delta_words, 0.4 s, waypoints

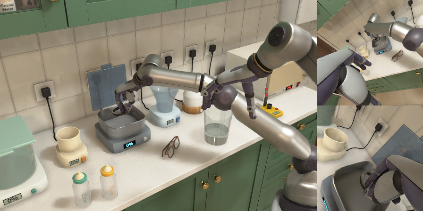R -145 679 1152, -3 100 1, -90 -3 43, 1, tips 17 43 136, 23 61 138, 5 60 137, -11 28 70. L 198 446 763, 0 100 0, 82 0 -57, 106, tips 17 12 136, 28 -115 137, 5 -116 138, -18 -116 134. Camera 832, 0 50 87, 100 1 0

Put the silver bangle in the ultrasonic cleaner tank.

R down 3 away 5 tipaway 0 close 1t501515495i499490496m500493497r500500499 L right 0
